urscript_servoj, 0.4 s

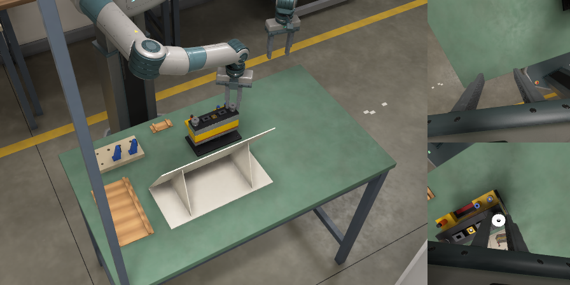R joints 84 7 -106 90 -96 73 -48, 563 58 153, 0 0 -100, 74 67 0, 29. L joints 94 65 -115 119 81 -70 -148, 490 374 187, 0 0 -100, -41 -91 0, 68. Torso joints 901. Base. Camera 1496 -880 1506, -48 43 -77, 65 76 2
servoj([1.4699, 0.1276, -1.8498, 1.5751, -1.6781, 1.2740, -0.8327]) # right
rq_move(198) # right
servoj([1.6330, 1.1315, -1.9997, 2.0787, 1.4056, -1.2303, -2.5906]) # left
rq_move(120) # left
set_torso([0.901])
set_base([0.000, 0.000, 0.0000])

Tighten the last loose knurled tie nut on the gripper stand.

servoj([1.4391, 0.1356, -1.8075, 1.5750, -1.7088, 1.3209, 0.2378]) # right
rq_move(214) # right
servoj([1.6323, 1.1314, -2.0002, 2.0805, 1.4034, -1.2299, -2.5879]) # left
set_base([0.000, 0.000, -0.0005])
